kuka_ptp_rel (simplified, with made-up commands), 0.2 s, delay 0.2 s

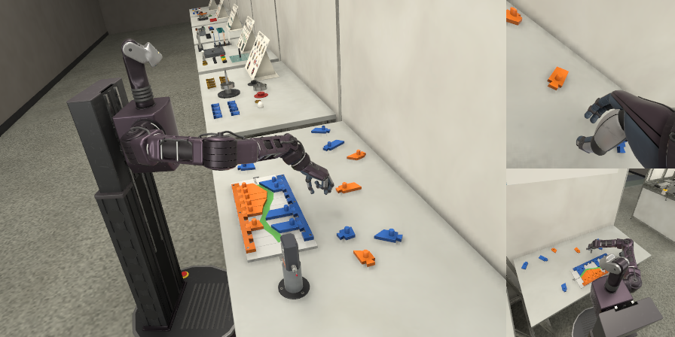R joints 96 29 -113 89 58 -55 76, 604 -85 64, -1 -1 -100, 100 0 -1, 30, tips 13 18 104, 20 60 106, 5 61 105, -8 34 55, -18 32 50. Torso joints 609. Base. Camera 604 -1201 773, -16 87 -47, 99 11 -13

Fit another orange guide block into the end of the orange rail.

PTP_REL {A1 -2.94, A2 -8.87, A3 2.53, A4 -15.51, A5 5.45, A6 2.08, A7 -10.24}
GRIP(30.1)
